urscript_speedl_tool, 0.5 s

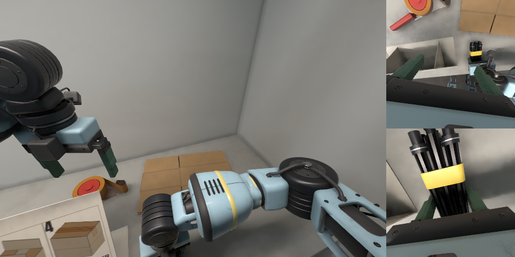R -67 525 145, 0 100 0, 94 0 35, 61. L -233 257 214, 0 100 0, 100 0 0, 110. Base. Head 0 34. Camera 1365, 0 56 83, 100 0 0

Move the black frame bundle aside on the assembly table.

speedl(in_tool([-0.002, -0.019, 0.043, 0.00, 0.00, 0.00]), a=5) # right
rq_move(137) # right
speedl(in_tool([0.000, 0.000, 0.000, 0.00, 0.00, 0.00]), a=5) # left
rq_move(0) # left
set_base([0.000, 0.000, 0.000])
set_head([0.00, 0.00])
